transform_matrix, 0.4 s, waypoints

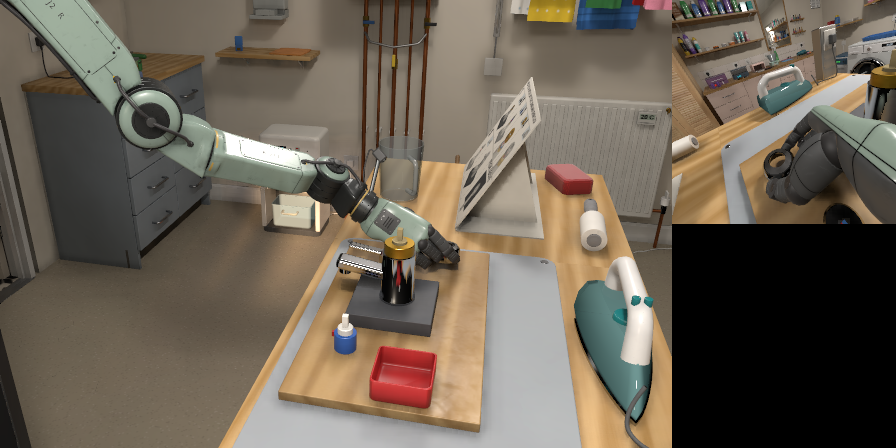R 792 107 47, 70 29 -65, 39 -92 0, 32, tips 19 19 149, 20 86 150, 8 54 76, -14 52 67. Base. Camera 521 -963 607, 6 91 -42, 100 -6 0
matrix: 0.598 0.386 0.703 0.792 0.254 -0.923 0.291 0.107 0.760 0.004 -0.650 0.047; gripper: 0.032; thumb: 0.019 0.019 0.149; index: 0.020 0.086 0.150; middle: 0.008 0.054 0.076; ring: -0.014 0.052 0.067
base: 0.000 0.000 0.000

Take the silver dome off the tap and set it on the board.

matrix: 0.601 0.386 0.700 0.793 0.253 -0.923 0.291 0.106 0.758 0.002 -0.652 0.032; gripper: 0.017; thumb: 0.022 0.040 0.145; index: 0.023 0.066 0.145; ring: -0.013 0.051 0.068
